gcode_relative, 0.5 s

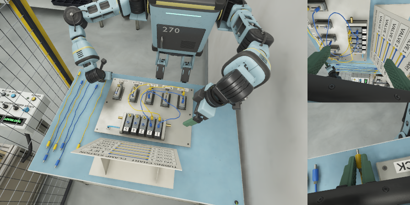R 253 -429 34, -69 0 -73, 1 100 0, 11. L 619 74 347, -9 -37 -93, 97 -25 1, 110. Base. Camera 943 -26 911, -51 -7 -86, -15 99 1

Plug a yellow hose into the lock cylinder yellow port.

T1 G91 G1 X5.0 Y13.7 Z45.0 A0.2 B-13.4 C13.4 S0.0
